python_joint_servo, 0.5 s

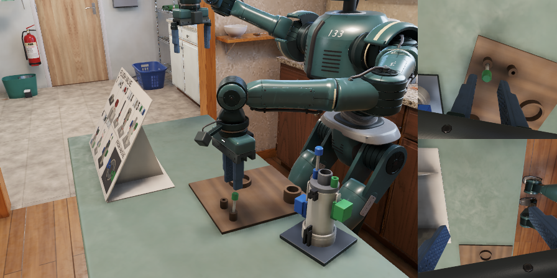R joints 119 41 -94 87 -69 106 -56, 474 -220 333, 0 1 -100, -97 -24 0, 110. L joints 87 41 -86 69 -93 92 33, 569 294 117, -1 0 -100, 9 -100 0, 30. Torso joints 379. Base. Camera 887 956 546, -34 -85 -40, -93 38 -3
right.servo_j([2.072, 0.723, -1.639, 1.513, -1.200, 1.847, -0.984])
right.gripper.move(0.110)
left.servo_j([1.512, 0.714, -1.496, 1.200, -1.615, 1.597, 0.577])
left.gripper.move(0.030)
torso.move(0.379)
base.move(0.000, 0.000, 0.000)

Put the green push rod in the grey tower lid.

right.servo_j([2.072, 0.723, -1.639, 1.512, -1.200, 1.847, -0.985])
left.servo_j([1.479, 0.719, -1.501, 1.208, -1.629, 1.556, 0.577])
